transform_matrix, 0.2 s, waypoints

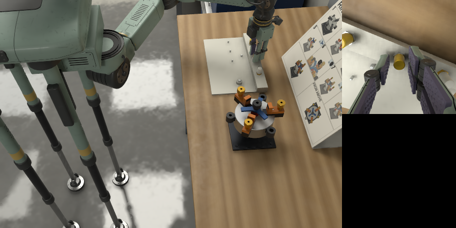R 754 148 51, 0 0 -100, 37 -93 0, 28. Base. Camera 409 -854 1009, 1 61 -79, 100 -6 -4
matrix: 0.928 0.373 -0.004 0.754 0.373 -0.928 0.000 0.148 -0.004 -0.001 -1.000 0.051; gripper: 0.028
base: 0.000 0.000 0.000

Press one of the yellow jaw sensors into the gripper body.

matrix: 0.928 0.373 -0.002 0.755 0.373 -0.928 0.000 0.148 -0.002 -0.001 -1.000 0.051
